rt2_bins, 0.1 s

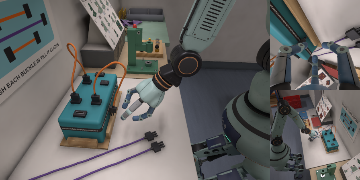R 427 70 98, 63 8 -78, -44 86 -27, 45, tips 0 -30 146, 26 15 147, -26 15 146. Base. Camera 374 465 499, 6 -79 -61, -100 -7 0

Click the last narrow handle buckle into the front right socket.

0 133 122 134 126 122 126 175 128 128 128 128 128 128 128 128 128 128 128 128
